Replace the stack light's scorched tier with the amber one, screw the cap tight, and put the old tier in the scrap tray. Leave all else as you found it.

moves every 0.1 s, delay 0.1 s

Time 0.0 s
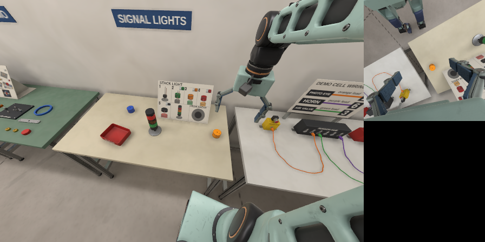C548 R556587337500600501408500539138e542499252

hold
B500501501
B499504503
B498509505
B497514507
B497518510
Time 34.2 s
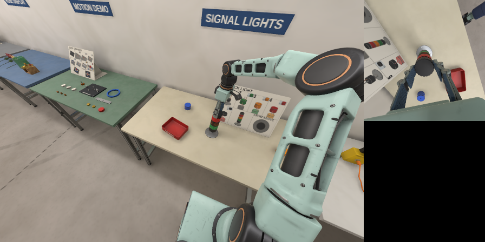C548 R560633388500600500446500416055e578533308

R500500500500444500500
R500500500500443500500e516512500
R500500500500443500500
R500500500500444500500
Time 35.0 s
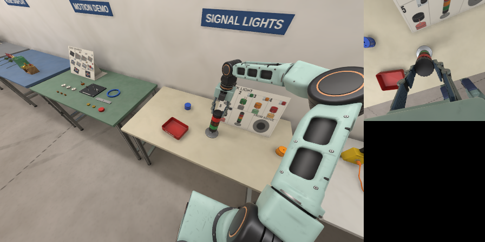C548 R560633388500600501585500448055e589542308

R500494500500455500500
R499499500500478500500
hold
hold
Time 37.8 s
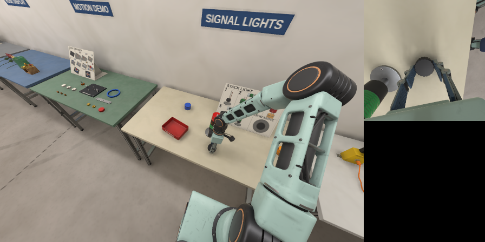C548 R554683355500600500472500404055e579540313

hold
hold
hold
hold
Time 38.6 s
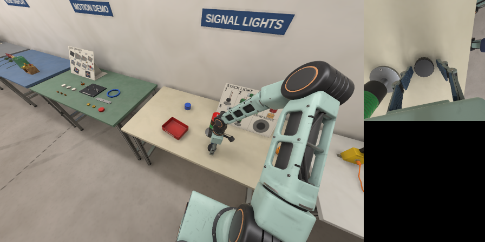C548 R554684354500600500472500404076e578540314

R500471501501504500500
R500457503500512500500
R501447506500523500500e500470472
R502441510500535501500e494469471
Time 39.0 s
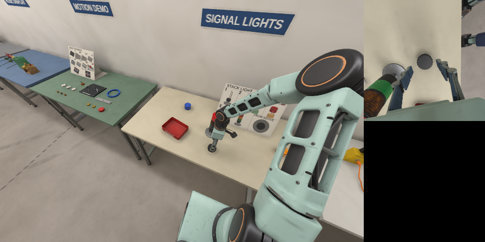C548 R555669355501600501461501408076e578532307

R503441516499543501500e487472475
R503443524499545501500e484479483
R504448533499545500500e485488493
R506455541499546500500
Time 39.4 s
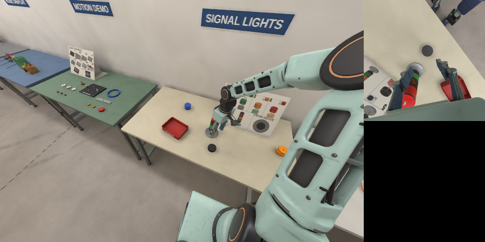C548 R556644363500600501414501448076e573520297

R507465546500542500500
R507478547500536500500
R506490541500526500500
R504503529500514500500
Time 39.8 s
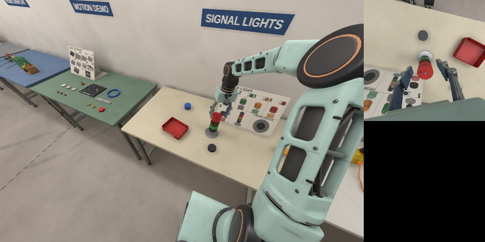C548 R559631380500600501400500499076e568522302

R502515516501505500500
R501526506
R500528501
R500523500
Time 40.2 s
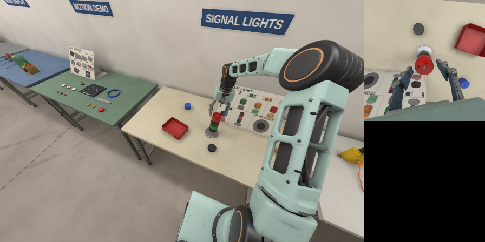C548 R560638388500600500401500512076e568529309

R500514500
R500506500
hold
hold
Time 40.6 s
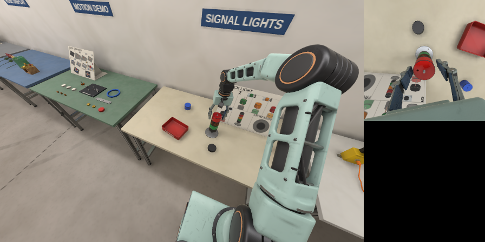C548 R560643388500600501401500512076e568531311

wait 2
R500500500500500500460
R500500500500500500460
R500500500500500500460
R500500500500500500460
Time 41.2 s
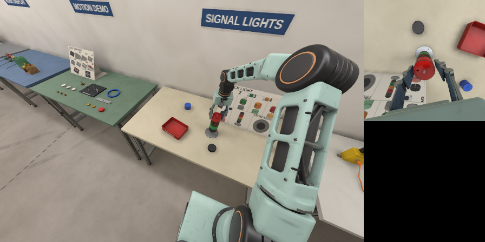C548 R560643388500600501401500512059e568531311

R500500500500500500490
R500500500500500500490
R500495500500500500490
R500485500
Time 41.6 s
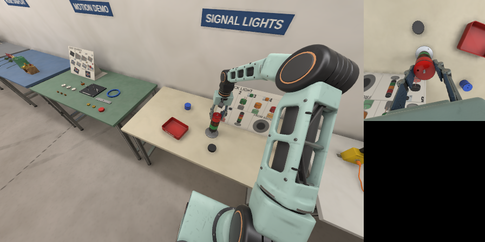C548 R560643388500600501401500512057e568531311

R500474500
R500465500
R502466499
R505474496
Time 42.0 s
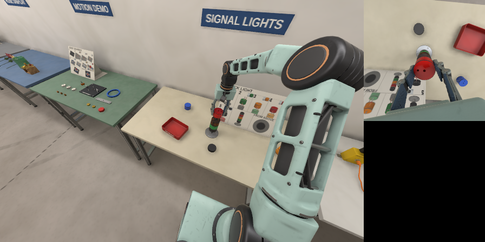C548 R560631388500600501401500511057e567527308

R515485489e508491487
R529494479e515489481
R538507472
R540523470
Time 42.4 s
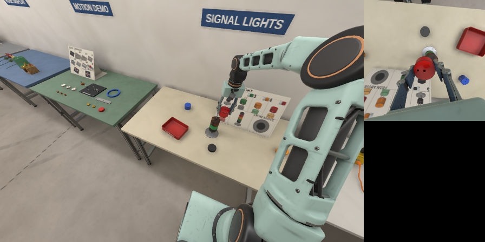C548 R569626381500600501401500512057e570522301

R536538473
R528548479
R520554484
R515558488
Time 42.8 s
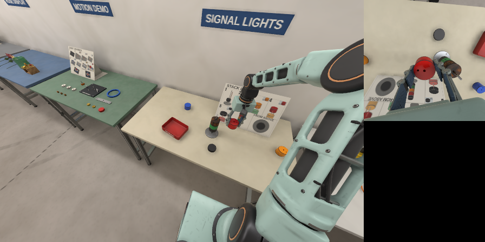C548 R583643371500600501401500512057e577523298

R511559492
R507560495
R503555497e510531521
R501545499
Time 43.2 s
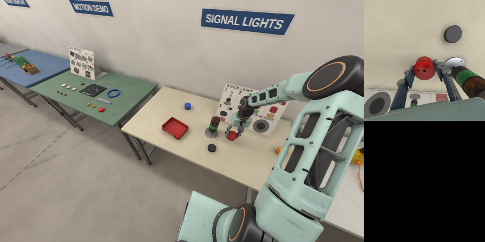C548 R587670367500600500401500512057e583534306

R500533499
R500521500
R500510500
hold
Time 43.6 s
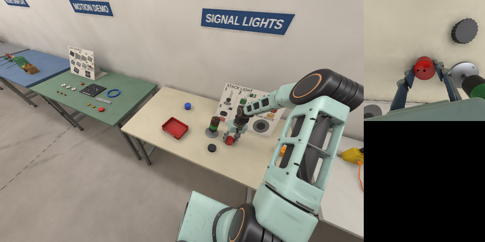C548 R587682367500600501401500512057e585543312

hold
R500502500500500500519
hold
hold
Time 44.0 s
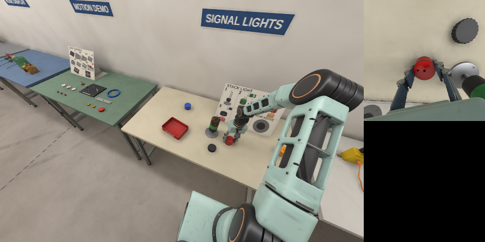C548 R587682367500600501401500512059e585544312

hold
hold
hold
R500495500
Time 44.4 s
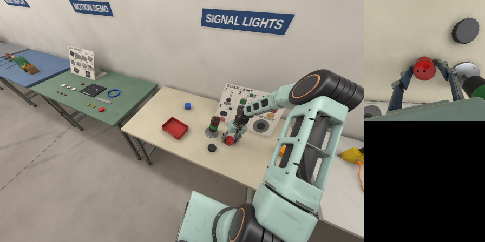C548 R587683367500600501401500512076e585544312

R500485500
R499469500
R499453501
R498443503
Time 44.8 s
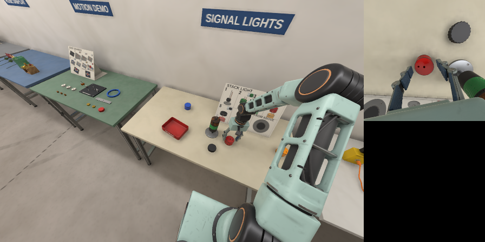C548 R587673367500600501401500512076e584539309

R495439504
R490438507
R485439511
R478445517
